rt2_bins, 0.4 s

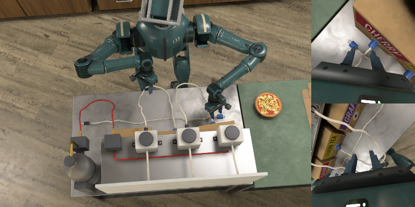R 338 -116 226, 36 -5 -93, -68 -70 -22, 37. L 473 254 98, 31 15 -94, 50 -86 3, 44. Base. Camera 1005 -98 1804, -35 1 -94, 10 100 -2

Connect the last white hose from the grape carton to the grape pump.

0 118 67 89 116 137 76 168 122 132 135 130 129 165 152 128 128 128
